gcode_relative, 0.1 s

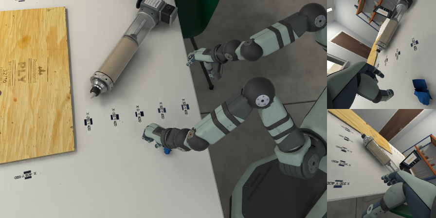R 523 76 136, 0 0 -100, 100 0 0, 81, tips 13 -10 103, 18 89 104, 3 89 105, -11 90 102. L 511 377 72, 19 8 -98, -98 9 -18, 23, tips 12 -15 104, 13 -63 105, 5 -36 62, -8 -34 55. Camera 38 1114 1679, 27 -45 -85, -81 -58 5

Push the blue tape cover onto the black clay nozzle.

T2 G91 G1 X-4.0 Y-0.7 Z-0.7 A-2.7 B1.0 C2.4 S22.5
